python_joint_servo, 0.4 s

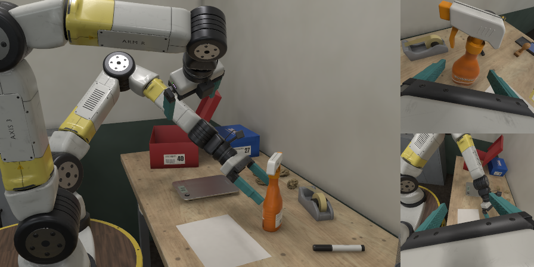R joints 7 -10 -4 106 42 87 57, 422 -78 1316, 11 78 -62, 93 15 35, 110. L joints 40 40 55 117 60 -1 67, 675 -6 1011, 55 -59 -59, -73 -69 0, 110. Camera 159 -941 1492, 31 91 -27, 95 -32 -2
right.servo_j([0.114, -0.183, -0.071, 1.845, 0.730, 1.517, 0.999])
right.gripper.move(0.110)
left.servo_j([0.691, 0.703, 0.965, 2.042, 1.042, -0.025, 1.169])
left.gripper.move(0.110)

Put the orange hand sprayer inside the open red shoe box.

right.servo_j([0.114, -0.184, -0.071, 1.845, 0.730, 1.518, 0.999])
left.servo_j([0.629, 0.806, 0.961, 1.981, 1.025, -0.097, 1.150])
